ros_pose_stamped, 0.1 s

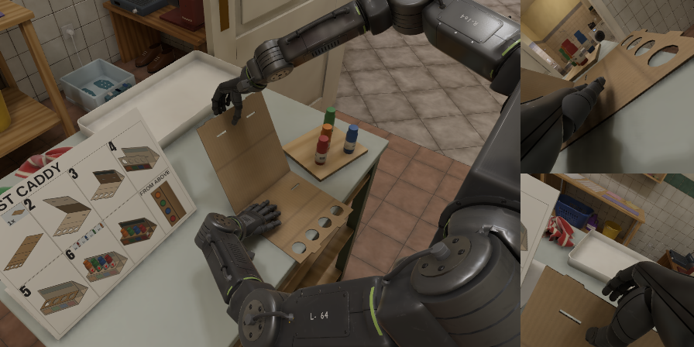R 671 -103 211, 3 26 -97, 100 -10 0, 45, tips 13 11 104, 18 68 105, 4 68 105, -10 69 102, -23 71 92. L 488 2 -26, -4 -22 -98, -2 98 -22, 24, tips 46 -87 62, 23 -118 84, 4 -129 84, -17 -127 75, -34 -103 72. Base. Camera 128 490 838, 41 -56 -72, -80 -60 1
right_pose: {position: {x: 0.6707, y: -0.1034, z: 0.2110}, orientation: {x: -0.734, y: -0.666, z: -0.098, w: 0.086}}
right_gripper: {position: 0.0447}
right_thumb: {thumb_x: 0.0128, thumb_y: 0.0109, thumb_z: 0.1043}
right_index: {index_x: 0.0178, index_y: 0.0678, index_z: 0.1054}
right_middle: {middle_x: 0.0036, middle_y: 0.0684, middle_z: 0.1053}
right_ring: {ring_x: -0.0103, ring_y: 0.0686, ring_z: 0.1021}
right_little: {little_x: -0.0227, little_y: 0.0705, little_z: 0.0916}
left_pose: {position: {x: 0.4882, y: 0.0025, z: -0.0256}, orientation: {x: 0.007, y: -0.994, z: 0.108, w: 0.019}}
left_gripper: {position: 0.0237}
left_thumb: {thumb_x: 0.0463, thumb_y: -0.0872, thumb_z: 0.0624}
left_index: {index_x: 0.0234, index_y: -0.1180, index_z: 0.0844}
left_middle: {middle_x: 0.0040, middle_y: -0.1291, middle_z: 0.0844}
left_ring: {ring_x: -0.0171, ring_y: -0.1268, ring_z: 0.0751}
left_little: {little_x: -0.0337, little_y: -0.1032, little_z: 0.0715}
base: {forward: 0.0000, left: 0.0000, turn_left: 0.000}

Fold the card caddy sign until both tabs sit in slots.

right_pose: {position: {x: 0.6693, y: -0.1032, z: 0.2076}, orientation: {x: -0.733, y: -0.667, z: -0.095, w: 0.090}}
right_gripper: {position: 0.0448}
right_thumb: {thumb_x: 0.0129, thumb_y: 0.0113, thumb_z: 0.1046}
right_index: {index_x: 0.0178, index_y: 0.0676, index_z: 0.1056}
right_middle: {middle_x: 0.0036, middle_y: 0.0682, middle_z: 0.1053}
right_ring: {ring_x: -0.0104, ring_y: 0.0690, ring_z: 0.1021}
right_little: {little_x: -0.0227, little_y: 0.0706, little_z: 0.0916}
left_pose: {position: {x: 0.4882, y: 0.0029, z: -0.0280}, orientation: {x: 0.006, y: -0.995, z: 0.102, w: 0.018}}
left_gripper: {position: 0.0082}
left_index: {index_x: 0.0231, index_y: -0.1129, index_z: 0.0891}
left_middle: {middle_x: 0.0028, middle_y: -0.1240, middle_z: 0.0907}
left_ring: {ring_x: -0.0172, ring_y: -0.1268, ring_z: 0.0742}
left_little: {little_x: -0.0331, little_y: -0.1037, little_z: 0.0710}
base: {forward: -0.0001, left: 0.0001, turn_left: 0.000}
